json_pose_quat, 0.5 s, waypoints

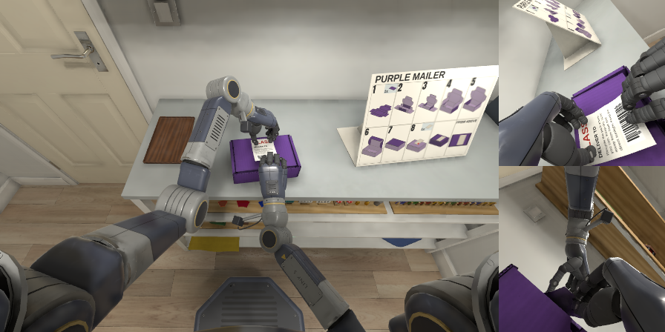R 493 -54 892, 94 -7 -34, 35 13 93, 0, tips 16 39 124, 21 50 125, 4 50 124, -12 48 121, -28 49 109. L 583 -48 880, 0 0 -100, -30 95 0, 34, tips 15 -21 124, 21 -71 125, 4 -71 125, -12 -72 122, -28 -74 109. Base. Head 0 55. Camera 105 0 1414, 57 0 -82, 0 -100 0
{"right": {"position": [0.493, -0.054, 0.892], "rotation": [0.448, 0.555, 0.601, 0.359], "gripper": 0.000, "thumb": [0.016, 0.039, 0.124], "index": [0.021, 0.050, 0.125], "middle": [0.004, 0.050, 0.124], "ring": [-0.012, 0.048, 0.121], "little": [-0.028, 0.049, 0.109]}, "left": {"position": [0.583, -0.048, 0.880], "rotation": [0.002, -0.154, 0.988, -0.001], "gripper": 0.034, "thumb": [0.015, -0.021, 0.124], "index": [0.021, -0.071, 0.125], "middle": [0.004, -0.071, 0.125], "ring": [-0.012, -0.072, 0.122], "little": [-0.028, -0.074, 0.109]}, "base": [0.000, 0.000, 0.000], "head": [0.001, 0.962]}

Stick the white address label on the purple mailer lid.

{"right": {"position": [0.494, -0.054, 0.893], "thumb": [0.016, 0.049, 0.121], "index": [0.020, 0.043, 0.122], "middle": [0.005, 0.046, 0.122]}, "left": {"position": [0.582, -0.047, 0.873], "rotation": [0.001, -0.154, 0.988, 0.000], "thumb": [0.015, -0.023, 0.125], "index": [0.021, -0.072, 0.125], "middle": [0.004, -0.072, 0.125]}}
